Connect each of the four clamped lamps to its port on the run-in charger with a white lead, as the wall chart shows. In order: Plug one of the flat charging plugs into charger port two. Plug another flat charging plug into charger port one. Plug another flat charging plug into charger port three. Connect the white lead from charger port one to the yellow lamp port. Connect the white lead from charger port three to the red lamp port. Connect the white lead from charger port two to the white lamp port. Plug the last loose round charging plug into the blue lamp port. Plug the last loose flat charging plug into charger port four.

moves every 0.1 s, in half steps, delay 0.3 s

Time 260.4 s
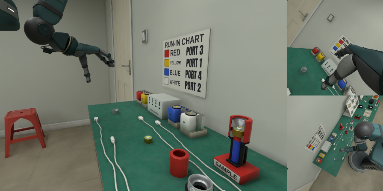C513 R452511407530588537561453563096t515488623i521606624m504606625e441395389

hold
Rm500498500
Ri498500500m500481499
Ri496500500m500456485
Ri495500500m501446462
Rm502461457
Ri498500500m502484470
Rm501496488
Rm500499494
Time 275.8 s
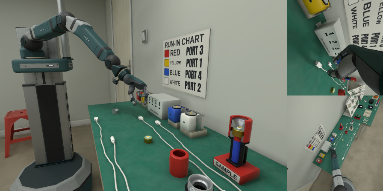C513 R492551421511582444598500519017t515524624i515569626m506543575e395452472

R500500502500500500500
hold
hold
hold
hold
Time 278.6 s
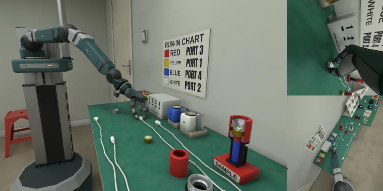C513 R493563419511582443598500519004t515532624i521557625m506543573e397463470

R500498498t509532486i505469483m500500497
R500494498t507526490i504475488m500500497
R500482498t504519493i503482492m500500497
R500468498t503517494i502485493m500500497
R500460500m500500497
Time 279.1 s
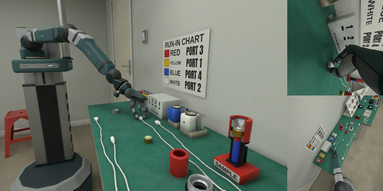C513 R492563419511582444598500519004t515532624i516557625m506544568e397463470

R500464500i503483493m500500497
R500476500
Rt501516495m500501499
hold
hold
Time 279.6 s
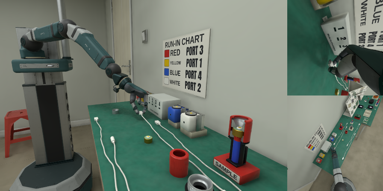C513 R493555419511582444598500519004t517532623i516559625m506544563e396457471

R491474509504502500500
R481448521506504500500
R472420532508504501500t500518493i503481492
R467410536508504501500t501522492i505477490
R469400538510504501500t501526489i505473487
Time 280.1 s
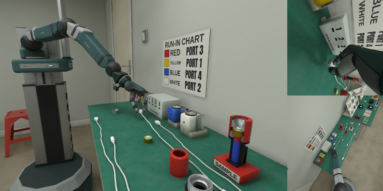C513 R491552420510583445598500518005t517532624i516558625m507545563e395450471

R469400538510506503500t502529487i506470484
R471400538512506503500t503533484i507467481
R473402540512506503500t504536481i508464478
R485404541514508503500t504536482
R501414542516508503500
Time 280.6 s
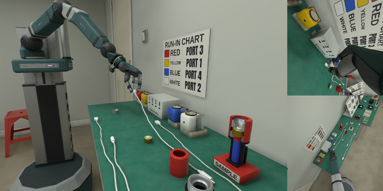C513 R484529430508587451599499515004t517533623i516558625m507545563e387426478

R540454533516508503500
R577502523516506503500t503533484i507466481
R591546520514506503500t502527489i506472486m500501499
R583566524512504503500t501523491i505475489
R566578533508502501500t502527489i506472486
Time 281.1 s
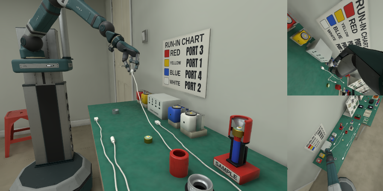C513 R486510440504592462600499508004t517533623i516558625m507545563e385421482

R553584538506500500500t503531486i507468483
R540582535506500500500t503534483i507465479m500500501
R530570526t503536482i508463478
R521556518500498498500
R515542511t503532485i507467481
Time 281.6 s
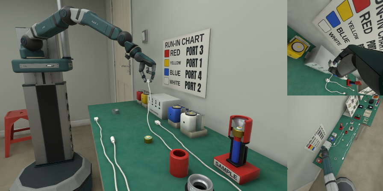C513 R504529447501596470600501506004t516533623i516558625m507546562e398445483

R510524507t502527489i505472486m500500499
Rt501520493i504479491
Rt501515495i503483493
hold
hold
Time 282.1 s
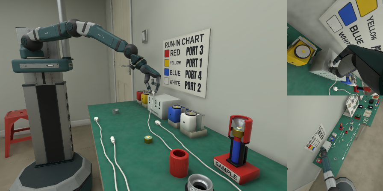C513 R508540450501596471600501507004t516533624i516558625m507546562e401455483

R500500500500500500500
R500500500502502500500t500512496i502487495m500500501
R500500498506508500500t500509498i501490497
R502502498514516499500t500506499i501493498
R502502496520524497500t500505499i501495498
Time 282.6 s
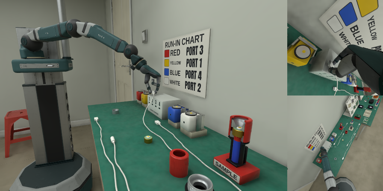C513 R508540450502596471600500507005t516532624i516558625m507546562e401455483

R500504496524530498500t500504499i501496499m500499501
R500504494524532498500t500504499m500499502
R500504496524532498500t500503499i500497499m500499502
R500502496524532496500t500502499m500500503
R498500496523534494500m500500503
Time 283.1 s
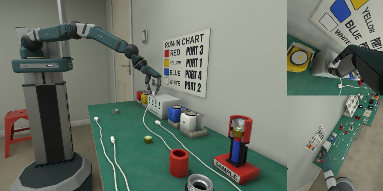C513 R509541450499599486599499488007t515531624i516559625m507545563e401459482

R496500494523534492500
R496500494523534492500i500498499
R496500496521532489500m500500501
R498498496521532487500
R496498498521532485500
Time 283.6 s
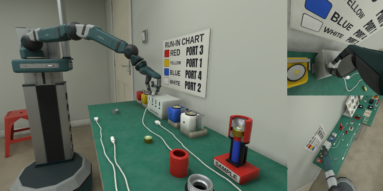C513 R509541450503600507591500459007t515530624i516559625m507544567e400458481

R494500498521532485500
R494500498521530483500
R494502496521530483500
R494502496519528479500
R494504498520528477500
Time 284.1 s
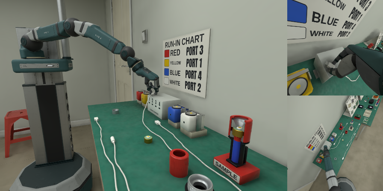C513 R508541450519596522576500435007t515530624i516559625m507544568e399452480

R492504499520526475500
R492502499520526475500i500497500
R492504499518524473500
R494504500518522471500
R494506500518520469500t500502500
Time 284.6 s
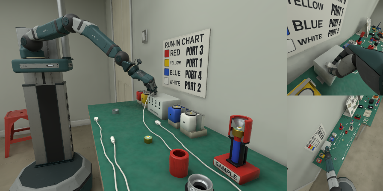C513 R508541450544585531558500418006t515531624i516559625m507544568e398448480

R494506500518518467500t501503500
R494506500516516467500
R494506500514514467500i501497499
R496506500512510471500
R498506500510508477500t500504499
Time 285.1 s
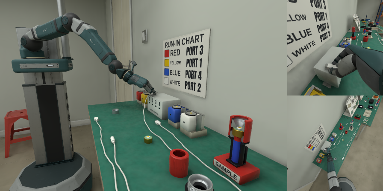C513 R507541450570564532542500409005t515532624i516558625m507544568e398449479

R498504500507504486500t500504499
R500504500
Rt501503499i500496499
R500504500
hold
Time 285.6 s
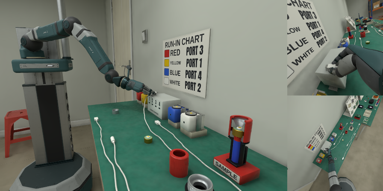C513 R507542450583546531535501406005t515531624i516558625m507544568e399453479

hold
R498502500500500500500
hold
Rt500506499i500494498m500499501
Rt501512497i502488496
